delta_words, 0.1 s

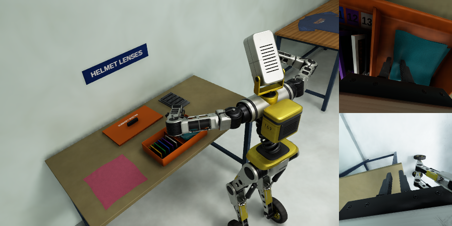R 542 1033 1656, 0 100 0, 64 0 -77, 20. L -62 1182 1303, 0 100 0, 75 0 66, 25. Base. Camera 1215, -7 61 79, 99 11 0

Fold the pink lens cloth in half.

R right 0 L left 2 up 30 near 3 B500500500
